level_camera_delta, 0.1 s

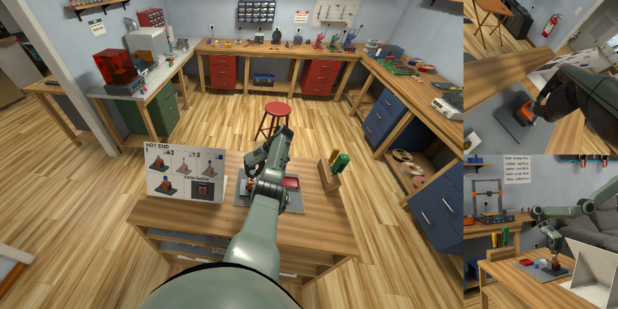R 108 727 575, 0 100 0, -98 0 -18, 2, tips 19 41 148, 22 69 149, 8 54 76, -13 51 68. Base. Camera 865, 0 71 70, 100 0 0

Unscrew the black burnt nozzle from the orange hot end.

R500496500500500500498t501509497i502491497m500499500r500499500
